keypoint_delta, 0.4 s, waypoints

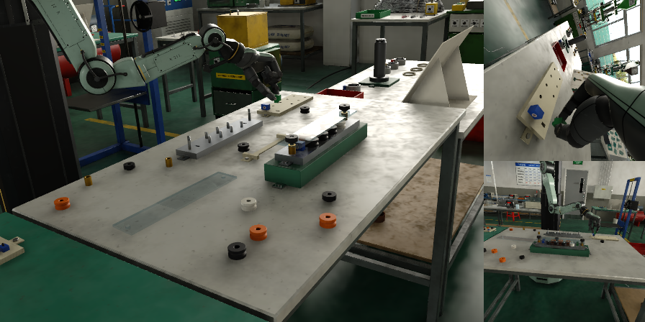R 76 369 1480, 48 84 -26, 62 -11 78, 1, tips 19 41 148, 22 68 149, 8 54 76, -14 52 67. Base. Camera 435, -2 37 93, 100 6 0

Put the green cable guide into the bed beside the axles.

R472475468502498503497499496t502518494i503483493m500500501r500500500 B500500500
